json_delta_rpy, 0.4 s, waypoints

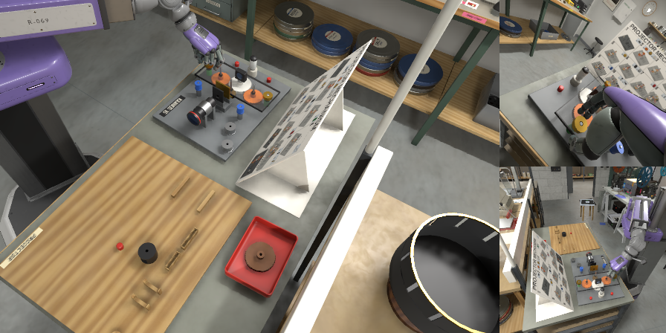R 248 588 63, -1 -2 -100, 83 55 -1, 40, tips 15 20 122, 24 75 123, 6 75 123, -9 31 78, -18 32 70. Base. Camera 1033 111 842, -42 37 -83, 59 80 6

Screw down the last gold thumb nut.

{"arm": {"rotation": {"roll": 0.8, "pitch": -0.2, "yaw": 53.7}, "grip": 0.44, "thumb": {"thumb_x": 0.2, "thumb_y": -0.7, "thumb_z": -0.9}, "index": {"index_x": 0.0, "index_y": 1.0, "index_z": -0.1}, "middle": {"middle_x": 0.0, "middle_y": 1.2, "middle_z": 0.0}, "ring": {"ring_x": 0.0, "ring_y": -0.2, "ring_z": -0.6}, "little": {"little_x": 0.2, "little_y": 0.0, "little_z": 1.3}}, "base": {"forward": 0.2, "left": 0.1, "turn_left": 0.0}}
